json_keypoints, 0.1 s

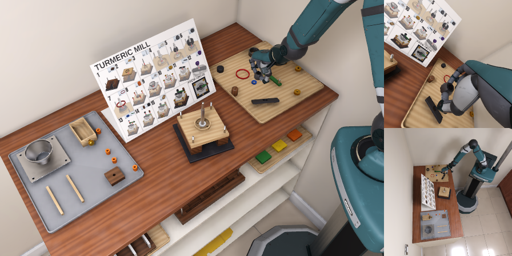R 271 -440 173, 0 0 -100, 41 -91 0, 14, tips 17 26 107, 17 65 108, 6 45 63. Base. Camera 516 454 1029, -1 -62 -78, -100 3 -1
{"arm": {"points": [271.0, -439.7, 293.4, 263.9, -424.4, 173.4, 277.6, -455.1, 173.4], "thumb": [17.1, 26.3, 107.0], "index": [17.4, 65.3, 108.3], "middle": [6.2, 44.7, 62.9]}, "base": [0.0, 0.0, 0.000]}

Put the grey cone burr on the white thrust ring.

{"arm": {"points": [311.1, -415.9, 299.3, 306.0, -407.3, 179.3, 315.7, -424.8, 179.3], "thumb": [17.2, 30.9, 104.2], "index": [18.4, 58.4, 105.4], "middle": [6.2, 44.7, 62.8]}}
